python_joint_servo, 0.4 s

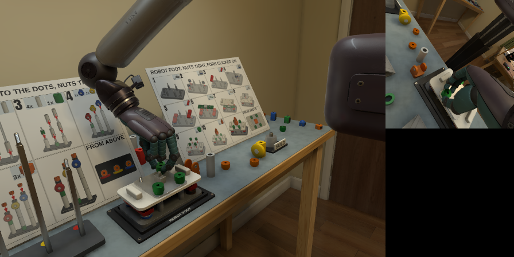R joints 4 77 39 70 139 -85 15, 494 109 77, 0 0 -100, -89 -46 0, 14, tips 15 33 124, 24 61 125, 6 61 124, -10 40 63, -21 39 57. Torso joints 867. Base. Camera 52 398 329, 71 -63 -31, -68 -73 -6
arm.servo_j([0.062, 1.347, 0.673, 1.227, 2.425, -1.489, 0.255])
arm.gripper.move(0.014)
arm.move_thumb(0.015, 0.033, 0.124)
arm.move_index(0.024, 0.061, 0.125)
arm.move_middle(0.006, 0.061, 0.124)
arm.move_ring(-0.010, 0.040, 0.063)
arm.move_little(-0.021, 0.039, 0.057)
torso.move(0.867)
base.move(0.000, 0.000, 0.000)

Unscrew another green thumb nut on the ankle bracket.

arm.servo_j([-0.022, 1.275, 0.649, 1.425, 2.097, -1.419, -0.092])
arm.gripper.move(0.000)
arm.move_thumb(0.017, 0.054, 0.116)
arm.move_index(0.022, 0.050, 0.121)
arm.move_middle(0.006, 0.054, 0.121)
arm.move_ring(-0.010, 0.040, 0.059)
arm.move_little(-0.021, 0.040, 0.054)
